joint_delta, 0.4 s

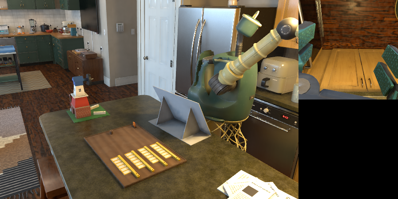R joints 142 -4 7 72 -2 -69 126, 879 -117 308, 0 0 -100, -89 46 0, 100. Torso joints 653. Base. Camera 962 -1664 797, -70 62 -36, 66 75 0

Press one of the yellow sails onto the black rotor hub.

R501506505504492501508500 B499500419
